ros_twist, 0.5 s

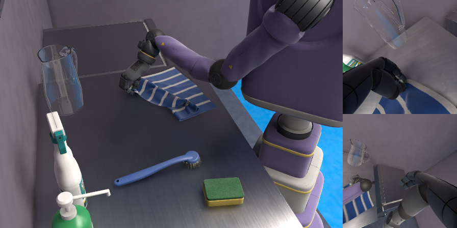R 409 60 421, 0 0 -100, 100 0 0, 83, tips 17 -11 104, 26 92 107, 7 92 107. L 545 262 14, 1 2 -100, -34 -94 -2, 0, tips 17 -34 103, 26 -49 105, 7 -49 105. Camera -97 1112 743, 38 -68 -62, -87 -49 0

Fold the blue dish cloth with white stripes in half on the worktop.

right_twist: {linear: {x: 0.000, y: 0.000, z: 0.000}, angular: {x: 0.00, y: 0.00, z: 0.00}}
right_gripper: {position: 0.083}
right_thumb: {thumb_x: 0.000, thumb_y: 0.000, thumb_z: 0.000}
right_index: {index_x: 0.000, index_y: 0.000, index_z: 0.000}
right_middle: {middle_x: 0.000, middle_y: 0.000, middle_z: 0.000}
left_twist: {linear: {x: 0.000, y: -0.001, z: 0.002}, angular: {x: 0.00, y: 0.00, z: 0.00}}
left_gripper: {position: 0.000}
left_thumb: {thumb_x: 0.009, thumb_y: -0.064, thumb_z: -0.033}
left_index: {index_x: 0.000, index_y: 0.045, index_z: -0.025}
left_middle: {middle_x: 0.000, middle_y: 0.027, middle_z: -0.011}
